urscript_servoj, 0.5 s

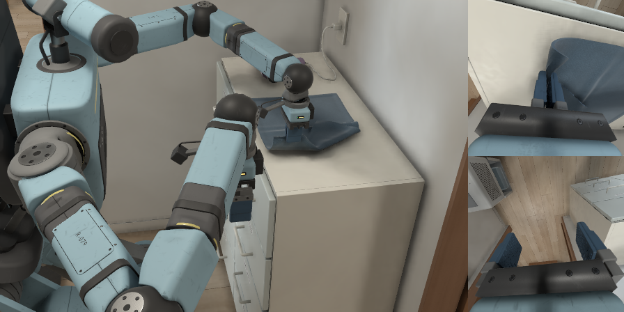R joints 102 71 -80 134 -72 102 -115, 380 -330 1082, 0 0 -100, 0 100 0, 94. L joints 91 27 -96 91 91 -84 64, 625 111 924, 0 0 -100, 0 100 0, 5. Torso joints 214. Camera 216 -1152 1729, 16 82 -55, 98 -18 2
servoj([1.7726, 1.2421, -1.3938, 2.3447, -1.2615, 1.7848, -1.9993]) # right
rq_move(0) # right
servoj([1.5966, 0.4746, -1.6840, 1.5933, 1.5916, -1.4734, 1.1194]) # left
rq_move(242) # left
set_torso([0.214])

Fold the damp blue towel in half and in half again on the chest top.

servoj([1.7736, 1.2416, -1.3928, 2.3454, -1.2601, 1.7853, -1.9979]) # right
servoj([1.5465, 0.3970, -1.7029, 1.5452, 1.5496, -1.4306, 1.1468]) # left
rq_move(134) # left
